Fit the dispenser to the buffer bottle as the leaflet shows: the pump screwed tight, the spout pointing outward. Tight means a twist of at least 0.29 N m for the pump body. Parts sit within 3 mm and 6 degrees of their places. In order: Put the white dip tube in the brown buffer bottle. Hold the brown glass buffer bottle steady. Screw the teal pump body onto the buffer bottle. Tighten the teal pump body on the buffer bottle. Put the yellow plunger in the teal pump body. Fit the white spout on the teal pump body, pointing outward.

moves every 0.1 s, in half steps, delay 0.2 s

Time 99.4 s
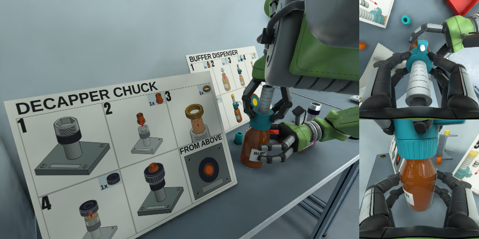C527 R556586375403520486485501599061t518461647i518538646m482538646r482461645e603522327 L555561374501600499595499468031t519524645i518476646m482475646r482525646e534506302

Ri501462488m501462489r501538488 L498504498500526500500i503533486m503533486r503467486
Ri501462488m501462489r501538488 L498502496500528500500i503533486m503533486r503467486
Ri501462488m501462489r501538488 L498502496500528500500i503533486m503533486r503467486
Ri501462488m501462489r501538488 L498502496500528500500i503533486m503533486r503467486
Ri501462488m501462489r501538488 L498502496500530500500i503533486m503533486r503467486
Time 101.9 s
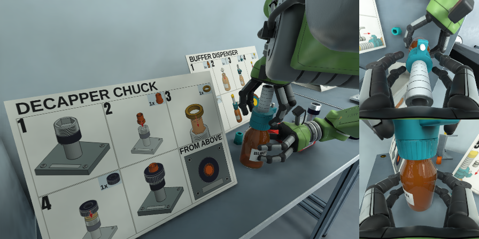C527 R556586375403520485485501599061t518461647i518538646m482538646r482461645e603522327 L555562374500600499566499425066t518540646i518459646m482461646r482540646e533504302

Li500501500
hold
L500474498
L500440498500498500500
L500442498500468500500
L500474496500424500500
L500496496500398500500
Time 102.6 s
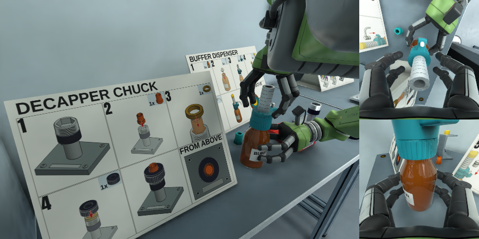C527 R556586375403520485485501599061t518461647i518538646m482538646r482461645e603522327 L555554375500600499568499427067t518541646i518458646m482460646r482541646e534502302

L500500496500392500500
L500498498500390500500
L502498498500390500500
L500500498500388500500
L500500498500388500500
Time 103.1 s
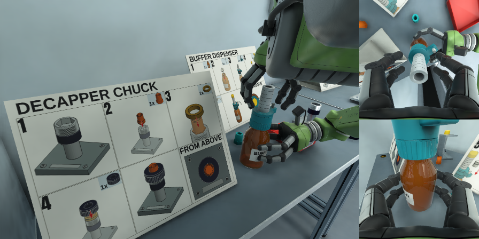C527 R556586375403520485485501599061t518461647i518538646m482538646r482461645e603522327 L556552374501600500599499511067t518541646i518458646m482460646r482541646e534504303

L498498498500390500500
L500498496500390500500
L498498498500390500500
L498498498500390500500
L498498498500388500500
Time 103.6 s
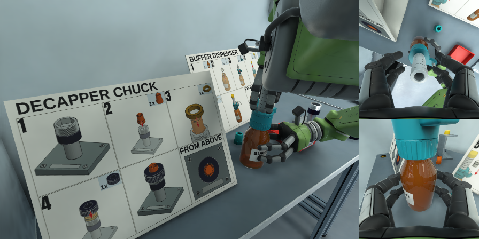C527 R556586375403520485485501599061t518461647i518538646m482538646r482461645e603522327 L557552375501600501543499590067t518541646i518458646m482460646r482541646e534508303

L500498498500388500500
L500500498500390500500
L500500498500390500500
L498500496500388500500
L500500498500388500500
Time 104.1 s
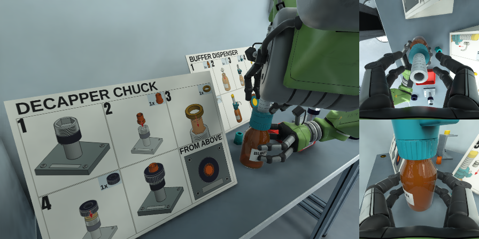C527 R556586375403520485485501599061t518461647i518538646m482538646r482461645e603522327 L557552376500600501447499585067t518541646i518458646m482460646r482541646e534511304

L500500498500390500500
L500498498500390500500
L498498498500390500500
L498498498500390500500
L498500496500390498500
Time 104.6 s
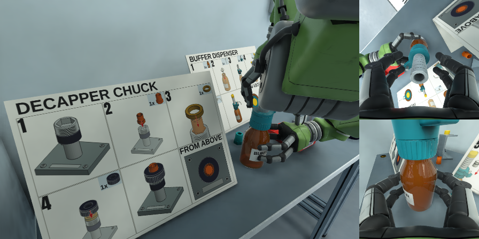C527 R556586375403520485485501599061t518461647i518538646m482538646r482461645e603522327 L556552376499600501400499500067t518541646i518458646m482460646r482541646e535514305

L500500496500390500500
L500498496500388500500e500498500
L500498496500388500500
L498500496500390500500e498494498
Re500504498 L498500498500390500500
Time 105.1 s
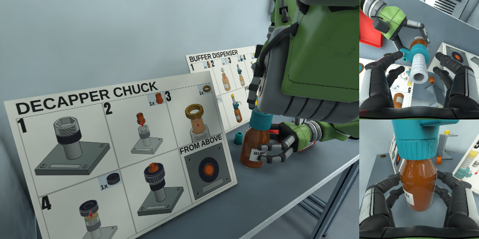C527 R556586375403520485485501599061t518461647i518538646m482538646r482461645e603522327 L555552376499600499447499415067t518541646i518458646m482459646r482541646e535515306

L498498498502390500500e500500502
L500500498502392500500
L500514498500422500500
L498538496500464500500
L496540496
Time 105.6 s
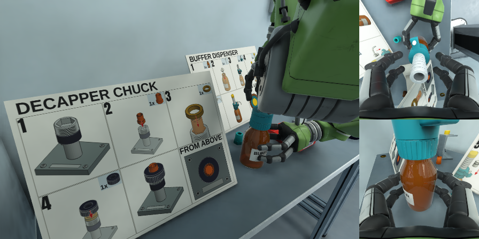C527 R556586375403520485485501599061t518461647i518538646m482538646r482461645e604522328 L555553375500600499541499409067t518541646i518458646m482459646r482541646e535515306

L498530496
L500516498
hold
hold
Lt500499500i500501500m500501500r500499500
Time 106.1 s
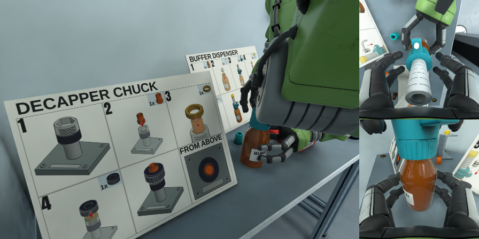C527 R556586375403520485485501599061t518461647i518538646m482538646r482461645e604522328 L554561374500600499548499412067t518541646i518458646m482459646r482541646e534518304

Lt500495500i500505500m500505500r500495500
hold
Lt500495500i500505500m500505500r500495500
Lt500495500i500505500m500505500r500495500
Lt500495500i500505500m500505500r500495500
Lt500495500i500505500m500505500r500495500
Lt500495500i500505500m500504500r500496500
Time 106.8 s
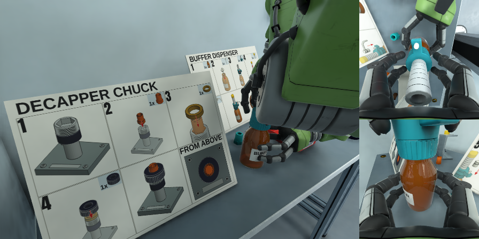C527 R556586375403520485485501599061t518461647i518538646m482538646r482461645e604522328 L554561374500600499548499412054t518535646i518464646m482465646r482535646e534518304

Lt500495500i500505500m500505500r500495500
Lt500495500i500505500m500504500r500496500
Lt500501500i500505500m500504500r500496500
Lt500501500i500499500m500504500r500496500
Li500499500m500504500r500496500
